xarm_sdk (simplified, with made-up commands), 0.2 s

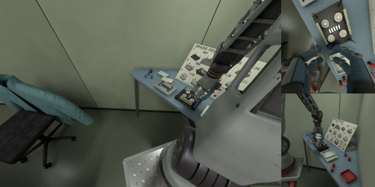R 547 -266 120, 0 -1 -100, 3 -100 1, 28, tips 19 -22 147, 18 22 147, -18 21 146, -18 -22 147. Base. Camera 307 166 527, 66 -21 -73, -30 -95 0
arm.set_servo_cartesian([547.2, -265.6, 119.6, 179.7, 0.1, 1.6])
arm.set_gripper_position(187)
arm.move_thumb(18.8, -21.8, 147.0)
arm.move_index(18.4, 21.9, 146.8)
arm.move_middle(-18.4, 21.2, 146.3)
arm.move_ring(-18.4, -21.8, 146.8)
base.move(0.0, 0.0, 0.0)

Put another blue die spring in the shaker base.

arm.set_servo_cartesian([590.5, -253.5, 133.4, 180.0, 0.1, 1.9])
arm.set_gripper_position(186)
arm.move_thumb(18.8, -22.5, 146.9)
arm.move_index(18.4, 22.2, 146.8)
arm.move_middle(-18.4, 21.3, 146.3)
arm.move_ring(-18.4, -21.4, 147.0)
base.move(0.1, 0.0, 0.0)
